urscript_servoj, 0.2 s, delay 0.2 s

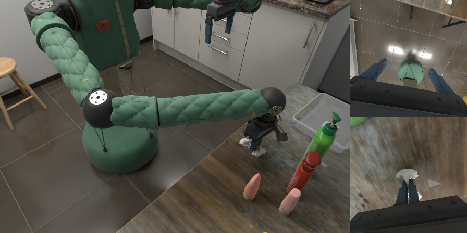R joints 81 13 -81 67 78 -92 60, 937 50 773, 0 0 -100, -11 -99 0, 5. L joints 82 48 -57 123 100 -115 76, 610 196 1033, 0 0 -100, 0 -100 0, 110. Torso joints 511. Camera 1149 -548 1461, -52 50 -69, 69 72 0
servoj([1.4058, 0.2286, -1.4217, 1.1741, 1.3685, -1.6057, 1.0387]) # right
rq_move(244) # right
servoj([1.4343, 0.8299, -0.9988, 2.1476, 1.7498, -2.0139, 1.3296]) # left
rq_move(0) # left
set_torso([0.511])

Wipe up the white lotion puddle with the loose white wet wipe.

servoj([1.4114, 0.2085, -1.4337, 1.1578, 1.3772, -1.5956, 1.0439]) # right
rq_move(248) # right
